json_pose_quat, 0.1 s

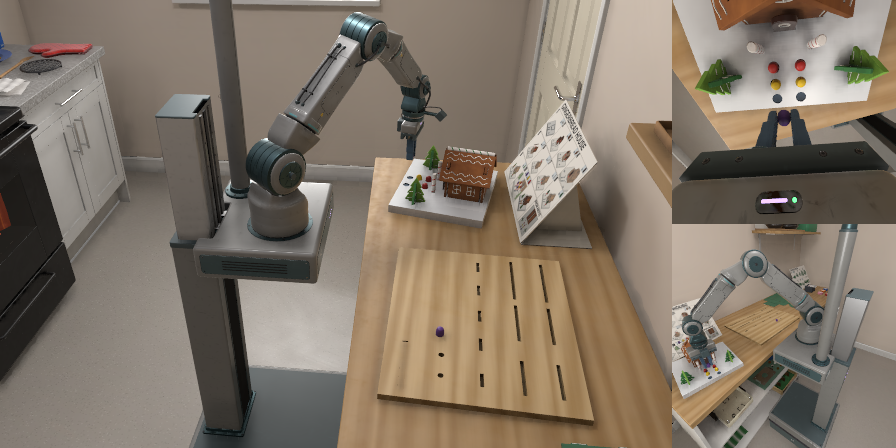R 384 465 116, 0 0 -100, -23 -97 0, 18. Base. Camera 359 -1272 984, -10 83 -55, 99 11 -1
{"arm": {"position": [0.384, 0.465, 0.116], "rotation": [0.002, 0.993, -0.116, -0.001], "gripper": 0.018}, "base": [0.000, 0.000, 0.000]}

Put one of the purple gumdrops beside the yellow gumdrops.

{"arm": {"position": [0.387, 0.477, 0.079], "rotation": [-0.001, 0.993, -0.116, 0.001], "gripper": 0.017}}
